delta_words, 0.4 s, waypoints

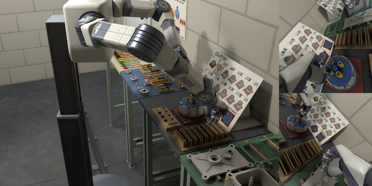R 293 725 1112, 0 100 0, 72 -1 69, 10, tips 15 34 124, 23 59 125, 6 59 126, -10 40 66, -21 39 59. L 271 767 1451, 0 100 0, -87 0 49, 1, tips 15 -35 124, 17 -58 126, 7 -44 63, -10 -41 57, -22 -41 52. Base. Camera 1746, -1 46 89, 100 2 0

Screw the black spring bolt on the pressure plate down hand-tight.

R left 1 up 1 tipaway 0t500500500r500500500l501500499 L left 2 near 2 ccw 3 open 6t499506500i499495501m500501501r500501500l501500500 B500500500
